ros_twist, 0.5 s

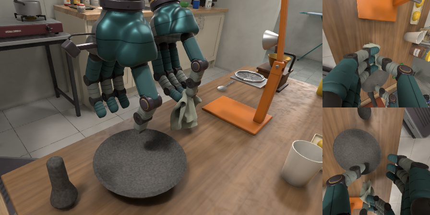R 796 -131 121, 0 0 -100, -71 70 0, 78, tips 0 -55 232, 37 52 235, 0 51 234, -37 52 235. L 959 -14 137, 32 -33 -89, 63 -63 46, 0, tips 0 15 231, 37 -2 233, 0 -12 238, -37 -5 234. Camera 863 -561 399, 4 86 -52, 100 -1 7

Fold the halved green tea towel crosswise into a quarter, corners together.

right_twist: {linear: {x: 0.000, y: 0.001, z: 0.000}, angular: {x: 0.00, y: 0.00, z: 0.00}}
right_gripper: {position: 0.078}
right_thumb: {thumb_x: 0.000, thumb_y: 0.000, thumb_z: 0.000}
right_index: {index_x: 0.000, index_y: 0.000, index_z: 0.000}
right_middle: {middle_x: 0.000, middle_y: 0.000, middle_z: 0.000}
right_ring: {ring_x: 0.000, ring_y: 0.000, ring_z: 0.000}
left_twist: {linear: {x: -0.018, y: 0.018, z: -0.025}, angular: {x: 0.00, y: 0.00, z: 0.00}}
left_gripper: {position: 0.000}
left_thumb: {thumb_x: 0.000, thumb_y: 0.000, thumb_z: 0.000}
left_index: {index_x: 0.000, index_y: 0.000, index_z: 0.000}
left_middle: {middle_x: 0.000, middle_y: 0.000, middle_z: 0.000}
left_ring: {ring_x: 0.000, ring_y: 0.000, ring_z: 0.000}
